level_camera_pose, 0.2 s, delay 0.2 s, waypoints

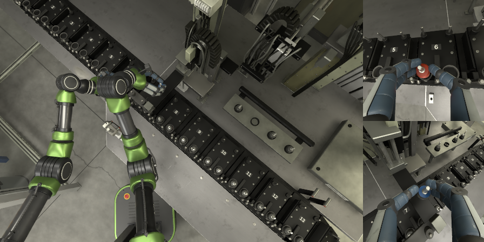R -90 850 324, 72 69 3, 26 -23 -94, 19, tips 0 -19 145, 12 13 144, -12 22 147. L -338 999 414, 32 72 62, 71 25 -66, 19, tips 0 19 145, 12 -13 145, -12 -21 147. Camera 2085, -1 98 20, 100 1 0
R477712331572569503526477406019t500500500i500500500m500500500 L416750353532572562571525434019t500500500i500500500m500500500

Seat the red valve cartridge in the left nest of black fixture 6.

R477712331572569503526477406004t500507498i500501500m500488496 L416755354532572562571526434004t500493498i500499500m500511497
